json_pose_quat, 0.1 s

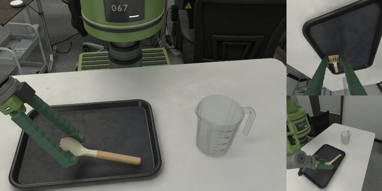R 674 -179 814, 10 52 -85, -98 19 0, 51. Camera 1160 -44 1408, -75 9 -66, 12 99 0
{"arm": {"position": [0.674, -0.179, 0.814], "rotation": [0.211, -0.611, 0.743, 0.173], "gripper": 0.051}}

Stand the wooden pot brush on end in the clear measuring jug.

{"arm": {"position": [0.676, -0.178, 0.820], "rotation": [0.204, -0.612, 0.746, 0.167], "gripper": 0.042}}
